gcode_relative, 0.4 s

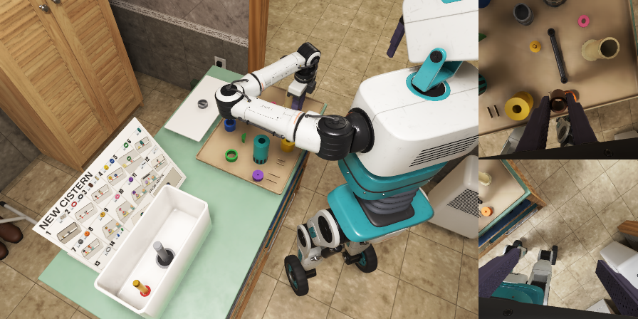R 335 -191 1179, 0 0 -100, 0 -100 0, 128. L 388 150 937, 0 0 -100, 63 -78 1, 27. Base. Camera -344 604 1849, 53 -16 -83, -30 -96 0

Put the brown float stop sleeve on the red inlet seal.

T2 G91 G1 X-44.6 Y76.5 Z34.6 A0.0 B0.0 C0.0 S0.5
